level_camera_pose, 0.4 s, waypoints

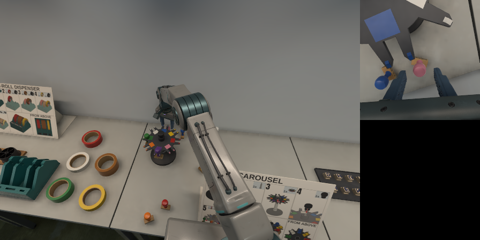R -71 725 673, 0 100 0, -91 0 41, 50. Base. Camera 812, 0 71 70, 100 0 0
R482681418500600500409500541050 B500500500

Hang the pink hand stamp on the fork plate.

R482688418
